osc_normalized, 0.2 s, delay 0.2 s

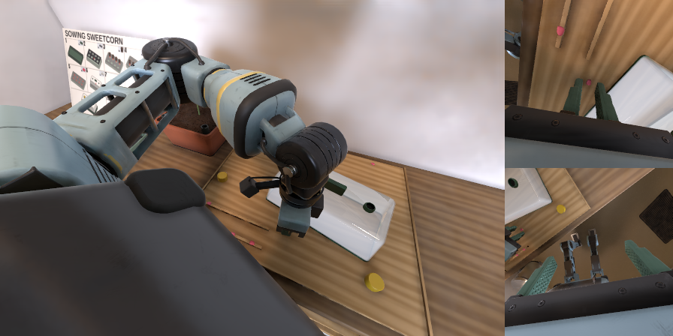R 339 -137 271, 0 0 -100, 0 -100 0, 110. L 372 130 37, 0 0 -100, 86 51 0, 21. Base. Head 46 48. Camera 193 57 414, 47 48 -74, 72 -70 0

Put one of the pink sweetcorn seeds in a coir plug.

[0.000, 0.000, 0.000, 0.000, 0.000, 0.000, -1.00, -0.001, 0.000, -0.025, 0.000, 0.000, 0.000, 0.61, 0.000, 0.000, 0.000, 0.000, 0.000]
